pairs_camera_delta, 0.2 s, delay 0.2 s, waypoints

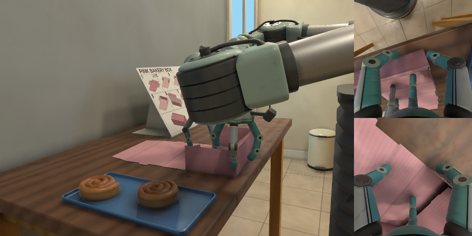R 100 79 887, 16 94 31, 95 -6 -32, 104, tips 0 -60 147, 52 30 147, -52 30 147. L 144 96 685, 4 98 19, -29 19 -94, 67, tips 0 41 147, 35 -20 147, -37 -22 147. Base. Camera 1067, -4 -98 -18

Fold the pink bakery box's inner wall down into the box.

R: position x=+1 y=+7 z=+0 rotation rx=+1.0 ry=+0.1 rz=+0.0 grip=+6 index index_x=-1 index_y=+0 index_z=+0 middle middle_x=-11 middle_y=+1 middle_z=+0 | L: position x=+8 y=+3 z=+16 rotation rx=-0.8 ry=-19.6 rz=-3.7 grip=-7 thumb thumb_x=+0 thumb_y=-6 thumb_z=+0 index index_x=-4 index_y=+3 index_z=+0 middle middle_x=+2 middle_y=+1 middle_z=+0 | base forward=-1 left=-1 turn_left=+0.0
